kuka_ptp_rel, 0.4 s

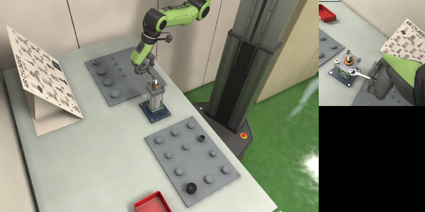R joints 12 6 96 -87 17, 504 -201 152, -24 9 -97, 93 -27 -25, 0, tips 17 35 106, 19 55 108, 7 45 65, -10 42 57. Torso joints 945. Base. Camera 1082 345 881, -50 -40 -77, -66 75 3

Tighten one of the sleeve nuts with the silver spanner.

PTP_REL {A1 -0.07, A2 -0.21, A3 0.08, A4 -0.02, A5 -0.03}
